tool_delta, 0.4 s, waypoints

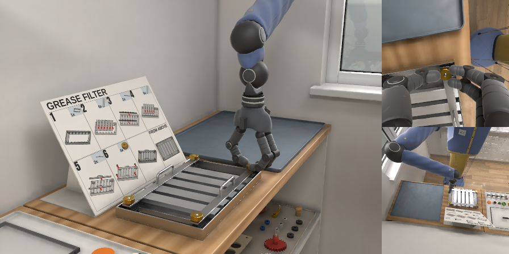R 164 445 1132, 0 100 0, 74 1 -68, 15, tips 0 -21 158, 15 17 160, -15 16 160. Base. Camera 488, 0 28 96, 100 1 0

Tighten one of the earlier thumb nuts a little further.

R499500498500500501505t500497500i500503500m500503500 B500500500
